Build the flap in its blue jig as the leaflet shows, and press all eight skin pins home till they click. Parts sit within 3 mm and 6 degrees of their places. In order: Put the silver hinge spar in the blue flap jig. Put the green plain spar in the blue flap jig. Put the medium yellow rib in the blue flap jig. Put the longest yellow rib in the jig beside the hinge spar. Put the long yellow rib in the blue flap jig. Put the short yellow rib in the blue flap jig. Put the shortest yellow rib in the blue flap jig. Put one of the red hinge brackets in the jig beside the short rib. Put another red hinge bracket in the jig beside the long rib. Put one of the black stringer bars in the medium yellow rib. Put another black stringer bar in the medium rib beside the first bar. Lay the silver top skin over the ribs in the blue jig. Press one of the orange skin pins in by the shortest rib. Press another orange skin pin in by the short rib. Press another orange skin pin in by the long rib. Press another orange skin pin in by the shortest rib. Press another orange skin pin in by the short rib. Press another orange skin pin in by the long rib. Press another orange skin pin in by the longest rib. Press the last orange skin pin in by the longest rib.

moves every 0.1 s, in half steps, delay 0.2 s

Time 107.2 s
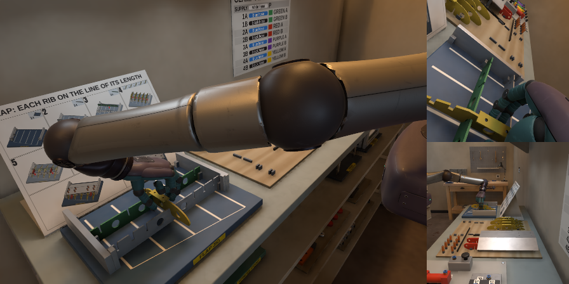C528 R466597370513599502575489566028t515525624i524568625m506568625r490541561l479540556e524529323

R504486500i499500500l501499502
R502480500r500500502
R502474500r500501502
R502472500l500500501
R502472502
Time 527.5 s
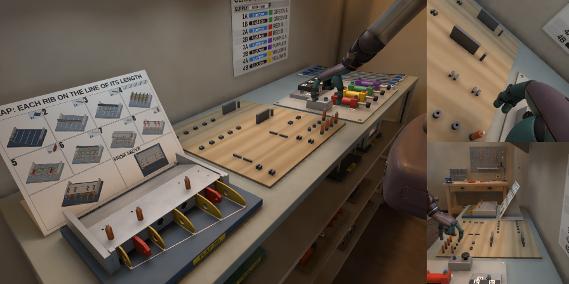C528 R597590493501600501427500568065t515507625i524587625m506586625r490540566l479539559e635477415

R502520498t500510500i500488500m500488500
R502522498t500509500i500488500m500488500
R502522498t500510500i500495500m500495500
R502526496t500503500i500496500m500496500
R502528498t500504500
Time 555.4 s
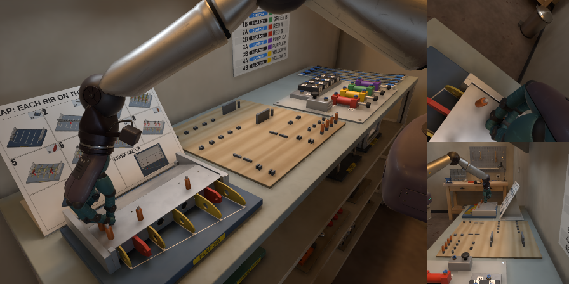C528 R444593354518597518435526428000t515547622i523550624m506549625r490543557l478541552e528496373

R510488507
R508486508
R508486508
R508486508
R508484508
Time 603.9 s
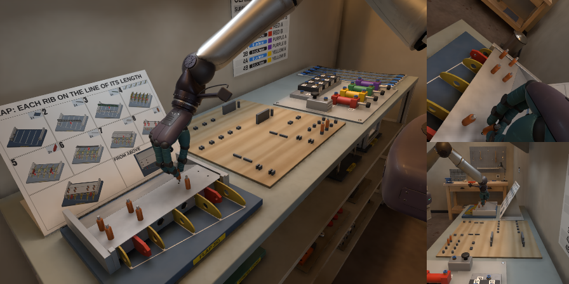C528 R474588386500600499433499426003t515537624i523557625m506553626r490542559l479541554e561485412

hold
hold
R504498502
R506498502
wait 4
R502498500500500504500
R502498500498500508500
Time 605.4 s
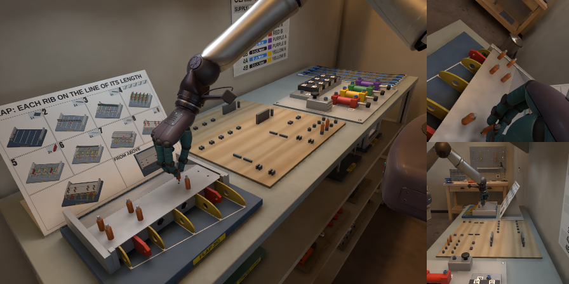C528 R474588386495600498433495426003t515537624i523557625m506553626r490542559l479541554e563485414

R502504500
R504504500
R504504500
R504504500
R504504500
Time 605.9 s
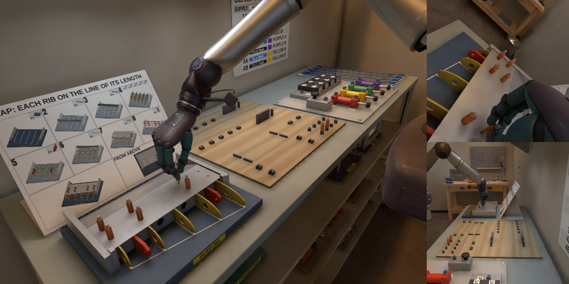C528 R474589386493600498433494426003t515537624i523557625m506553626r490542559l479541554e564487416

hold
R502502500
hold
hold
R502502500t502506498i500496499m500499499
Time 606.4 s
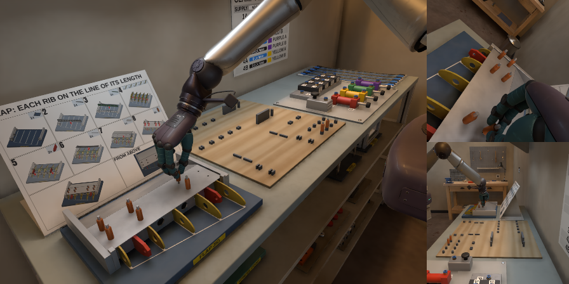C528 R474589386493600497433493426003t515537624i523557625m506553626r490542559l479541554e564487416

R504504500t502507498i499495499m500498499r500500499
R504506500t502508498l500501499
Rt501508498i499494498r500501498l500501498
R502506500
Rr499501498
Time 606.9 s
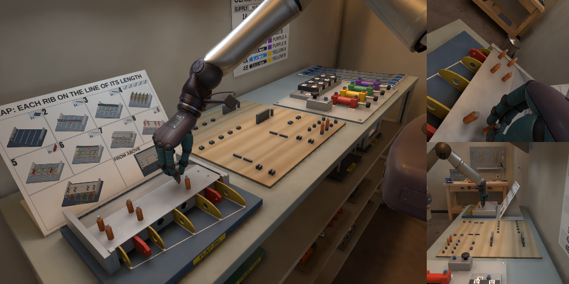C528 R474590386493600497433493426002t515538624i524557626m506553625r490542558l479541553e564487416

R502506500
hold
R502506500
R502506500
R502506500
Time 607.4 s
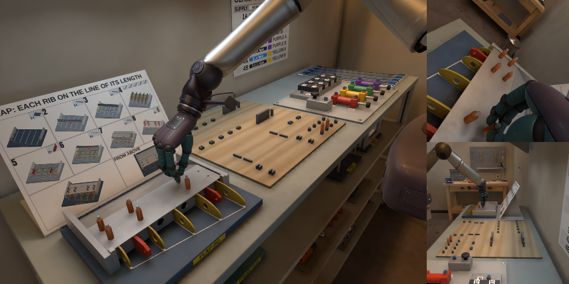C528 R474590386493600497433493426001t515538624i524557625m506552625r490543557l478542552e564488416

hold
R502506500
hold
hold
R504506500
R504508500
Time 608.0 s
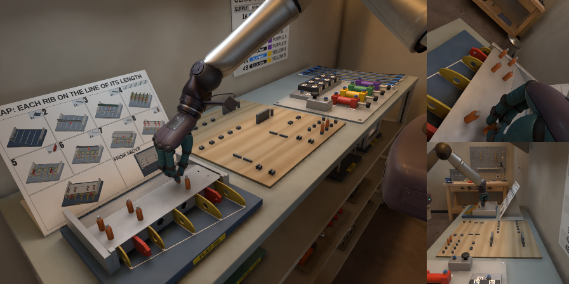C528 R474591386493600497433493426001t515538624i524557625m506552625r489543556l478542552e564488417

hold
R504508502t503507498i498494498r500500499l500500499
hold
R504508502
hold
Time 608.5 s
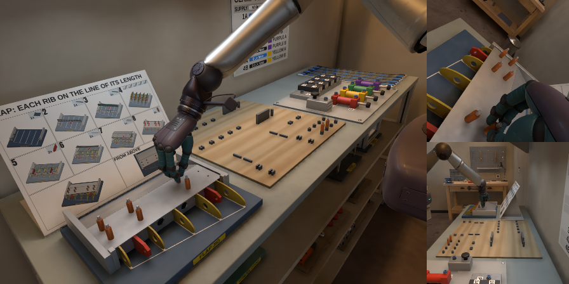C528 R474591386493600497433493426001t515539624i524557625m506552625r490543556l478542551e564488417

R504508500
hold
R502508500
R502510500m500501501
hold
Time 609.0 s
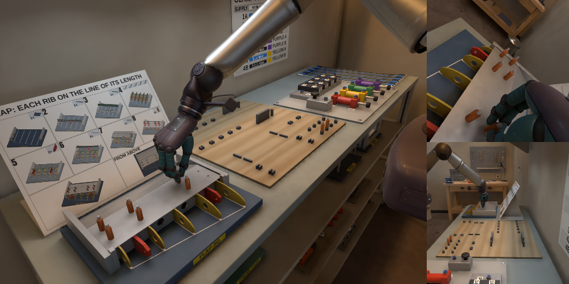C528 R474591386493600497433493426001t515538624i524557625m506551625r490543556l478542551e564489417

hold
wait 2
Rt503511496i498490496m500498499
R504508500t503512496
R504510500m500498499
R504510500i498490496
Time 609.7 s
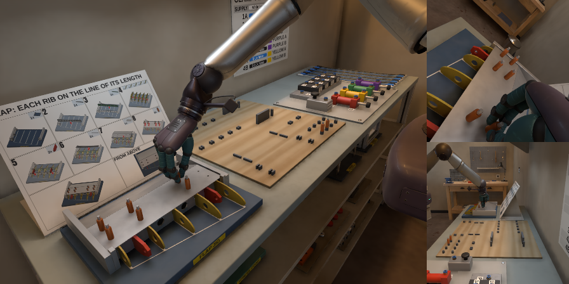C528 R474592386493600497433493426000t515539624i524557625m506552625r490543556l478542551e564489417

Rt503512496
R502508500
R502510500
hold
hold
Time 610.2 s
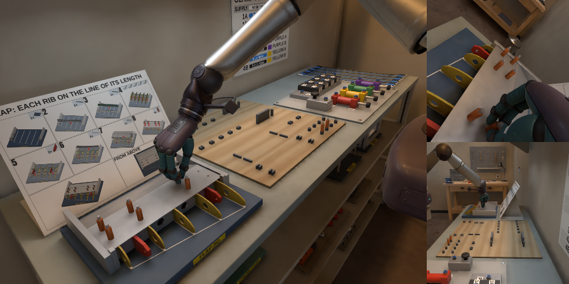C528 R474593386493600497433493426000t515539624i524557625m506551625r490543556l478542551e563489417

R504510500
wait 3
R502506500t502506498i498495498m500499500
R502502500t500499500i500499500m500500501
R502498500t500498500i500502500m500502500
R502496500t500496500i500504500m500505500
Rt500492500i500508500m500513500r500499502l500499501
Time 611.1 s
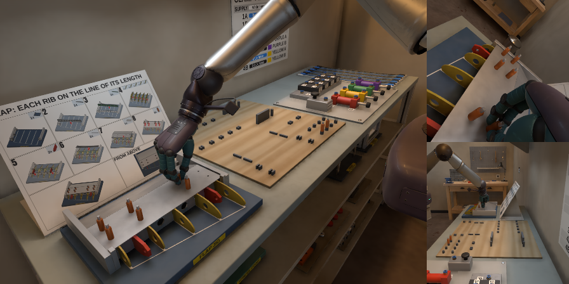C528 R474593386493600497433493426001t515538624i524557625m506551625r490543556l478542551e563490417

Ri500509500m500515500r501497503l501497503
Ri499504500r500498506l501498505
Ri499499500m500503500r500499504
Rm500499501l500500502
Rr500500502l500500502
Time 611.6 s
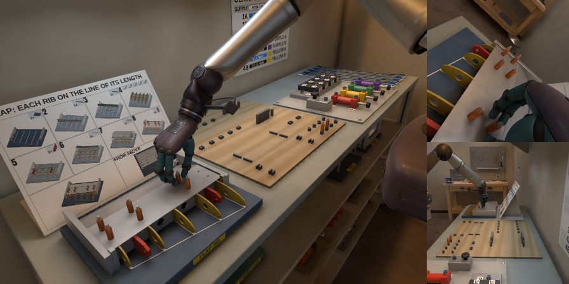C528 R474593386493600498433494426022t515530624i524567625m506567625r490540561l479539555e563489417

R504496500
R504490500r500500502
R504482500t500499501r500500502l501500502
R502470500r500500502
R502458500r500500502l500500502
R504450500
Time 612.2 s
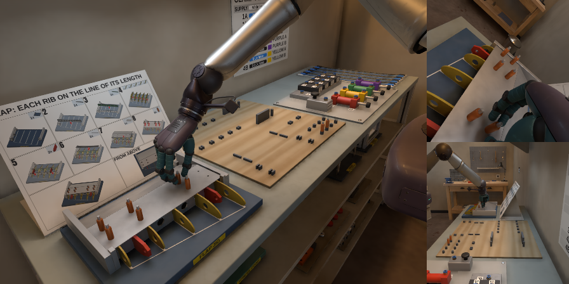C528 R474592386493600498433494426021t515529624i524564625m506565625r490540564l479539558e564489417

R510448504
R527452517500504500500
R546456534500510500500
R566464549500516498500
R581472560500520498500
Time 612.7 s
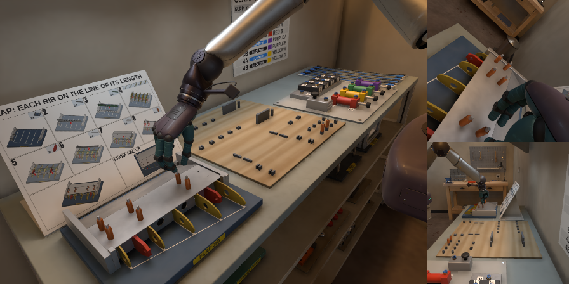C528 R475584387493600498433494426021t515528625i524564625m506565625r490540566l479539560e567483415

R591484566500528498500
R598494569500534498500
R602502571498540498500
R604506571498542498500
R606506573500544498500
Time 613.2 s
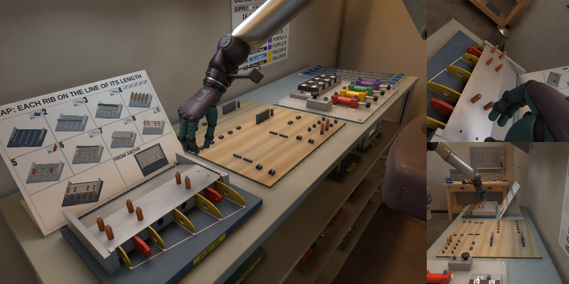C528 R490579398494600499423494437021t515528625i524564625m506565625r490540566l479539560e583475416

R606508573500544498500
R606506573500544498500
R604508571500544498500
R602506571500544498500
R600506569500544498500
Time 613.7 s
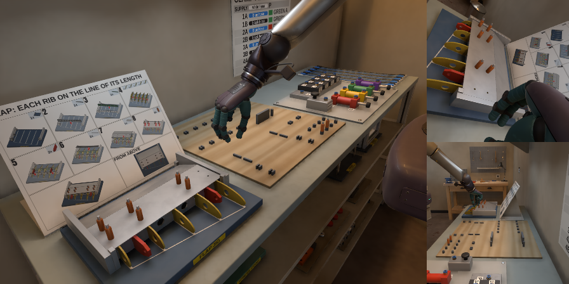C528 R510580412494600500408494462021t515528625i524564625m506565625r490540566l479539560e601470415

R598506571498544498500
R600506573500542498500e563486475
R602506577500542496500e561488473
R606506577500542496500e561488471
R606506575500544496500e561494473
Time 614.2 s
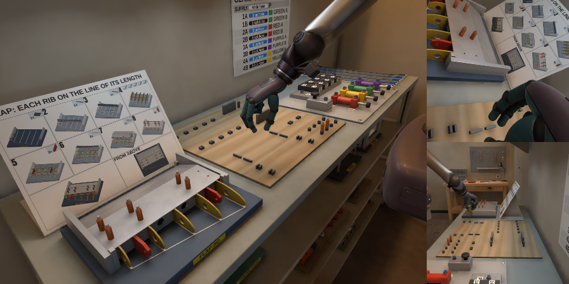C528 R529581426495600500401495491021t515528625i524564625m506565625r490540566l479539560e617468412

R606506575500544498500e557494473
R604506573500544498500
R602506573500544498500
R602506573500544498500
R604506573500544498500
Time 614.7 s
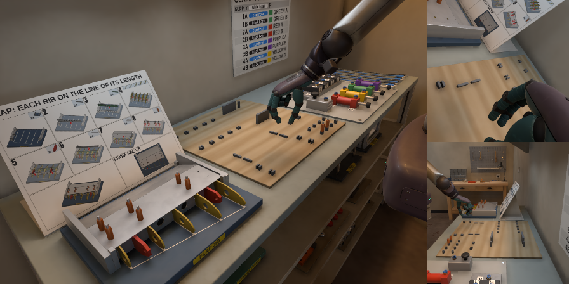C528 R550583441497600501402497520021t515528625i524564625m506565625r490540566l479539560e629467407

R604506573500544498500
R604508571500544498500
R602506571500544498500
R600508569500542498500
R591518564500532498500
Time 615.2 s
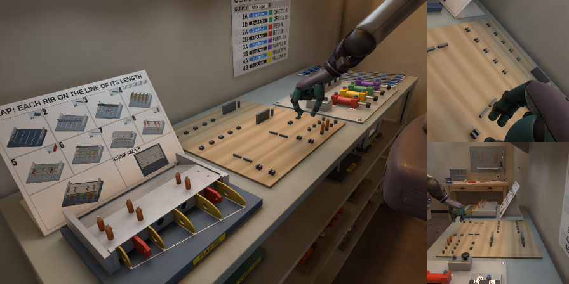C528 R570584455498600501412498547021t515528625i524564625m506565625r490540566l479539560e637467403

R581530558500522498500
R573540550500514498500
R564542545500510498500
R546540532
R525538517500504500500
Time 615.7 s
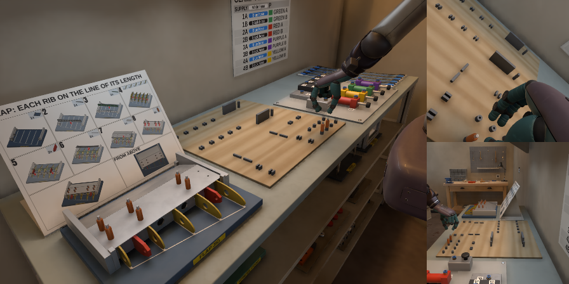C528 R587588467500600501424499565021t515528625i524564625m506565625r490540566l479539560e642470403

R510536506
R504536500
R502532498
R502530498
R500524498
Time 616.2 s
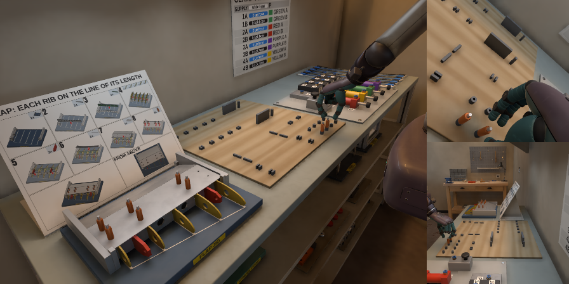C528 R593596471500600500426500567021t515528625i524564625m506565625r490540566l479539560e646477408

R500518498
hold
hold
hold
hold
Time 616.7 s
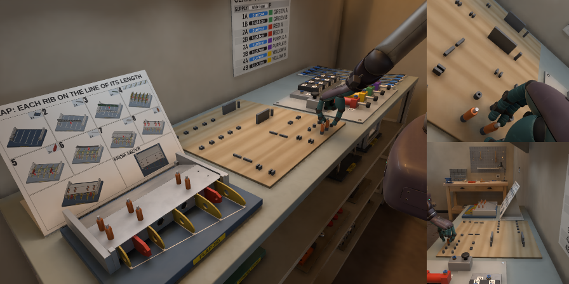C528 R593601471500600500426500567021t515528625i524564625m506565625r490540566l479539560e648481410

hold
hold
R498500496
R496500496
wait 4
R500496498
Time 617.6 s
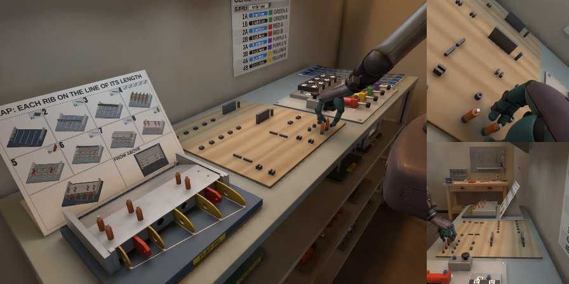C528 R593601471500600501426500567021t515528625i524564625m506565625r490540566l479539560e648481410

Rt500507500i500496501m500495500
R500496498500502498500
Rt500507500i500494500m500494500
Rt500506499i500493499m500495499
R500498498500500500500t500506500i500493500m500495500
Rt500504500i500496500m500495500
Rt501502499m500499500
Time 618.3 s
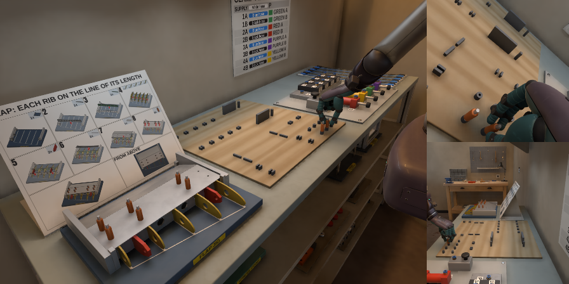C528 R593601471501600500426500568006t515537625i524558626m506558625r490540566l479539560e647480410

R500500498t501507497i499496498m500498498r500500499l500500499
Rt501509497r500500497l501500497
Rt501510497i499495498m500496498
Rr500500497l501501497
Rr500500497
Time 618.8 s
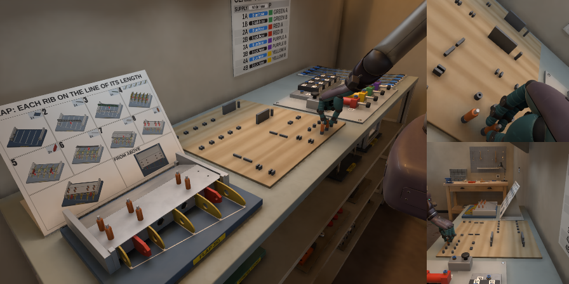C528 R593601471500600500426500567003t515538625i524556626m506557625r490540565l479539558e647480410

Rl500500498
Rr500500497l500500498
R500496498
hold
R500494498r500501499l500501499
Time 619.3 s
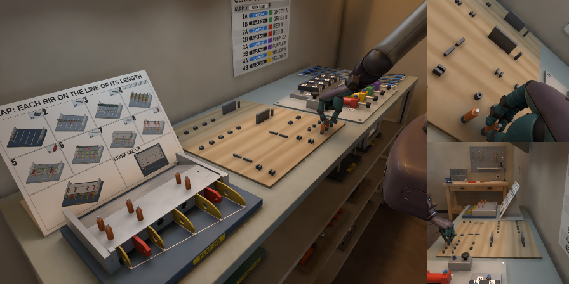C528 R593601471500600500426500567002t515539624i525556626m506556625r490540560l479540554e647480410

R498494498
hold
R498494498t502508498r500501499l500501499
hold
R500494500
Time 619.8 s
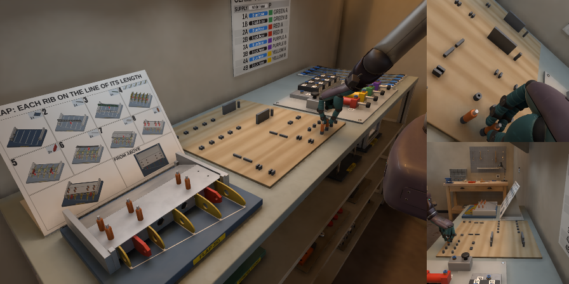C528 R593600471500600500426500567002t514539624i525556626m506556625r490541559l479541553e647480410

hold
hold
hold
R500496498
R500492496t502507498m500497499
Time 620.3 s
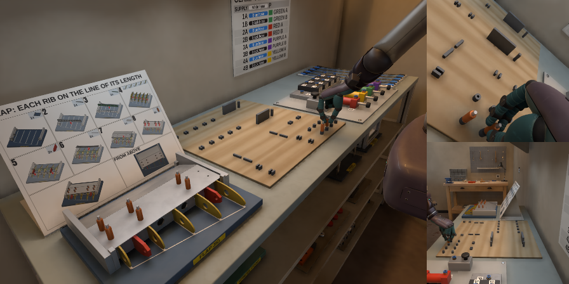C528 R592600471500600500426500567002t515539625i525556626m506556625r490542558l478542552e647479410

R500486496t502506498l500499501
R500482498r500500501
R500476498t501505499
R498472498i498496499m500498499r500500501l501500501
R498470496r500500501
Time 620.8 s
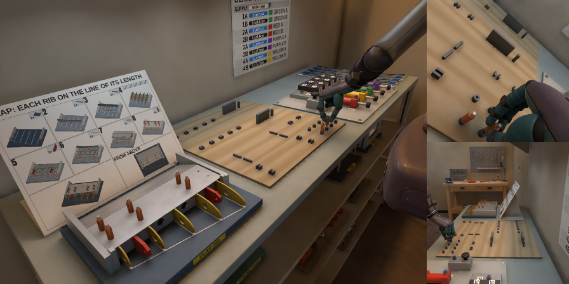C528 R593598471500600500426500567002t515539625i525556626m506556625r490542558l478541553e646478409

R498468498t502506498r500500501l500500501
R500460498
R498454496
R483450485500496500500e471458471
R467452472500494500500e467458472
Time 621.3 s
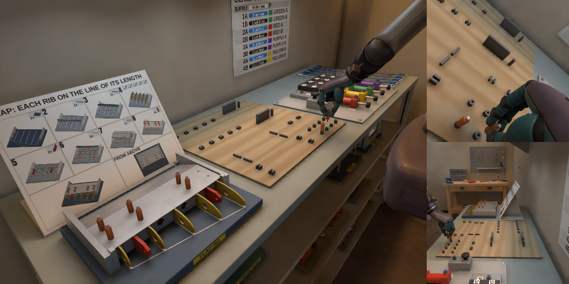C528 R592593471500600500426500567003t515538625i524556626m506556625r490542560l478541554e644474406

R448456461500490500500e463460472
R436462453500488500500e465466476
R427472448500480500500e469476483
R421482442500470500500e476486493
R417490438500462502500e480494503
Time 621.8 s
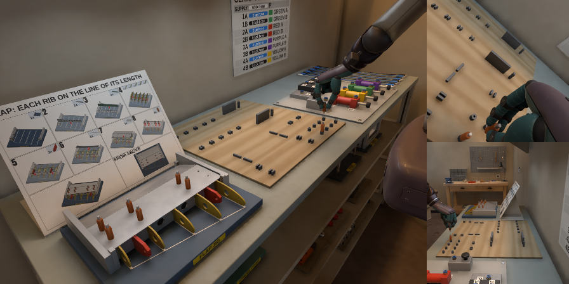C528 R586584467500600500423500564003t515538625i524556626m506556625r490542560l478541554e638466401

R415494434498458502500e480498509
R411496432498456502500
R411496432498456500500
R411496434500456500500
R413496434500456502500
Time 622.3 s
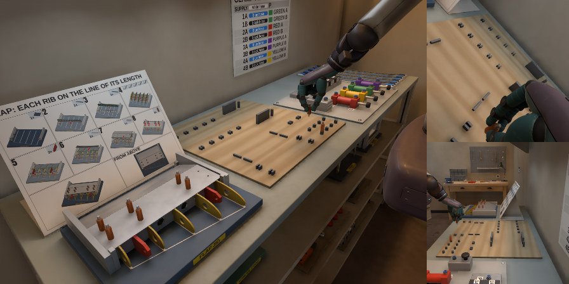C528 R570581455500600500411500545003t515538625i524556626m506556625r490542560l478541554e633464401

R413496434500456502500
R413494434500456502500
R411494436500456500500
R411494438500458500500t501505498r500500501
R411494438498458502500
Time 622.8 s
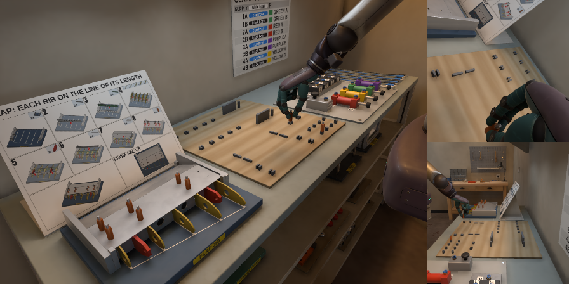C528 R554581444500600500402500520003t515538625i524556626m506556625r490542560l478541554e627465405

R411492438498458502500
R413494438498456502500
R413494438500456502500
R413494436500456502500
R413494434500456502500
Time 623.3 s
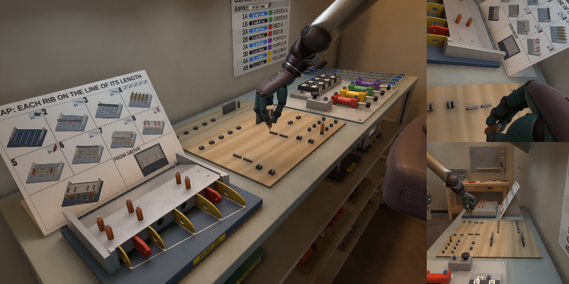C528 R534580432499600499401499488003t515538624i524556626m506556625r490542561l478541554e617466410

R413496432500456500500
R413496434500458500500
R413496436500458500500
R415496436498458502500
R415494438500456502500e416526512
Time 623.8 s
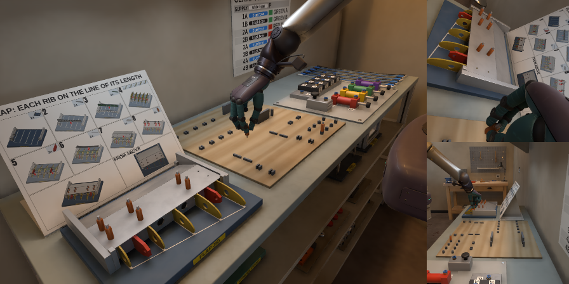C528 R517579420499600499409499459003t515538624i524556626m506556625r490542561l478541554e604470415

R415494438500456502500
R417498440500460502500
R419506440500466502500
R425516444500476502500
R433526449500484500500t500505499
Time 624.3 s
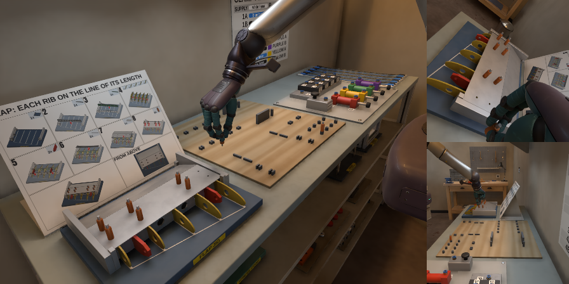C528 R502579409499600499422498437003t515538624i524556626m506556625r490542561l478541554e589475418

R448532459
R460534470500496500500
R477532481
R488526491
R496522496
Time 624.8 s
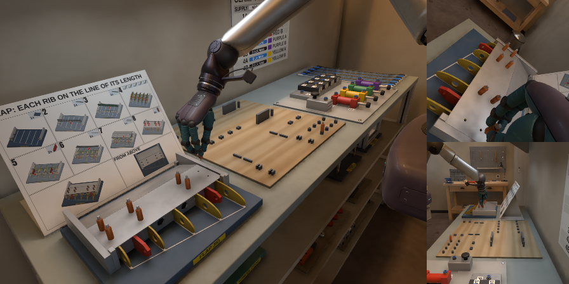C528 R488583399500600498432498426003t514538625i524556626m506556625r490542561l478541554e575481418

R500514500
R502508500
hold
hold
hold
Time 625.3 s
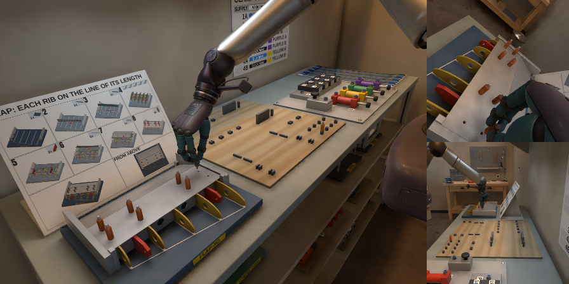C528 R485588398499600498432498426003t514538625i524556626m506556625r490542561l478541554e573484419

hold
hold
R504498500
R504498502
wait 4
R502500498498498498500
hold
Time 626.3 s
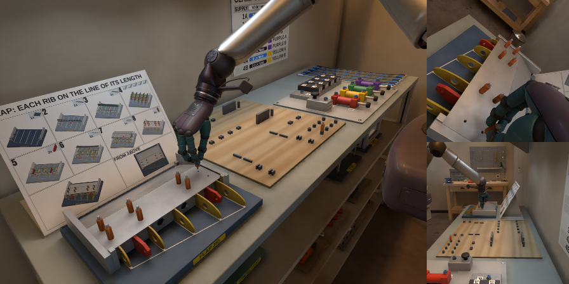C528 R485588398499600498432498426003t514538625i524556626m506556625r490542561l478541554e573484419

R502502498498498496500
R504500498498500496500
R504502498
R504502498
R502504500
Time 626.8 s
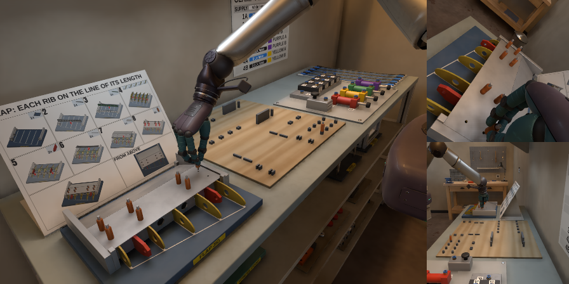C528 R486588398501600497433498426003t514538625i524556626m506556625r490542561l478541554e572485419

R502504500
R502504500
R502504500
R502504500
R502506500
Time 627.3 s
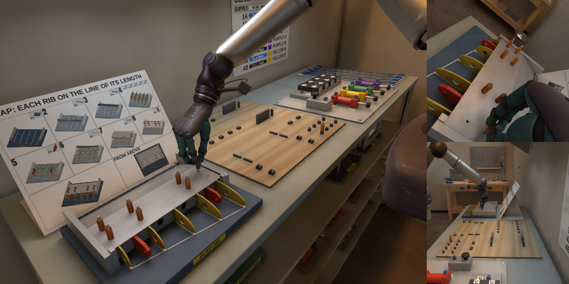C528 R486589398502600496433498426003t514538625i524556626m506556625r490542561l478541554e572486420

hold
hold
hold
Rt502507498i499495498r500500499
R502504500t502508498m500497499r500500498l501500499
R502506500t502509497r499501497
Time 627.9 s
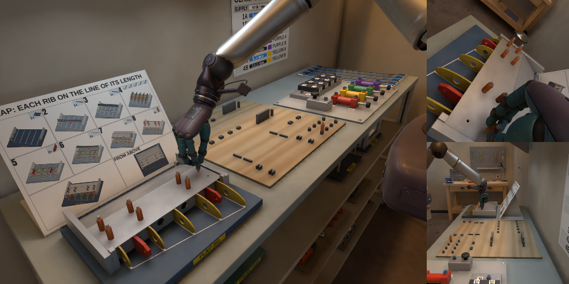C528 R485590398501600496433498426003t514538625i524555626m506556625r490542561l478541554e571486420

R504506500l500501498
R504506500
R504506500t501507498r500500499
Ri499494498
R504506500
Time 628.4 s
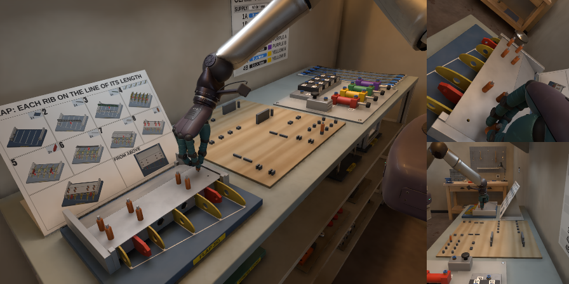C528 R485590398501600496433498426002t515539624i524555626m506556625r490542558l478542552e571487420

R504506498
R504508498
hold
hold
hold
